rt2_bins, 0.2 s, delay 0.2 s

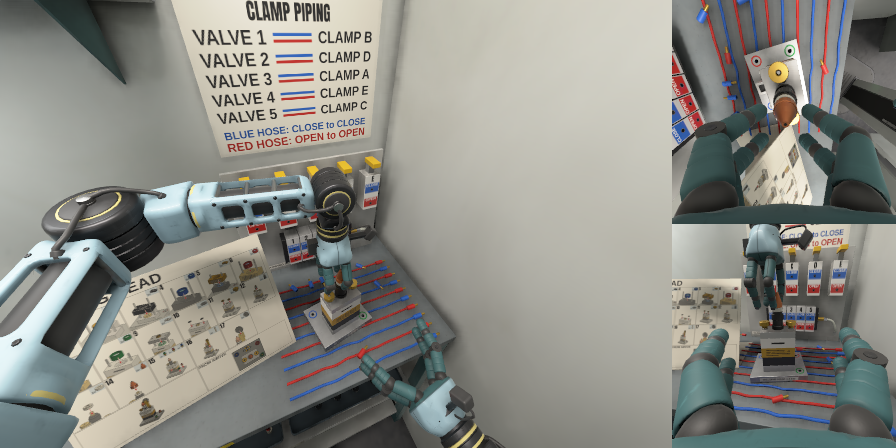R 357 -65 1011, 76 64 7, 64 -77 0, 112, tips 19 -66 131, 19 66 131, -19 66 131, -19 -66 131. L 469 75 1050, 0 1 -100, -90 -44 -1, 35, tips 19 26 131, 19 -25 131, -19 -26 131, -19 25 131. Base. Camera 137 13 1472, 77 12 -62, 16 -99 0

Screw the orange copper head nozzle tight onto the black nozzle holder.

0 128 128 128 128 128 128 0 128 128 128 128 128 128 128 128 128 128 128 128 127 122 128 127 128 209 175 128 128 128 128 128 128 128 128 128 128 128 128 128 128 128
